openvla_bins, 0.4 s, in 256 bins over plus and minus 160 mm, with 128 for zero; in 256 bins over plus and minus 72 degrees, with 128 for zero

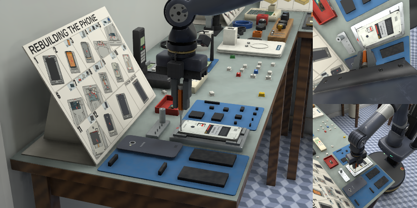R 59 -2 1132, 1 92 39, 90 16 -41, 14. Base. Camera 537, -2 -92 -39

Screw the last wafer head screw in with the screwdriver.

128 129 128 130 206 162 1 128 128 128
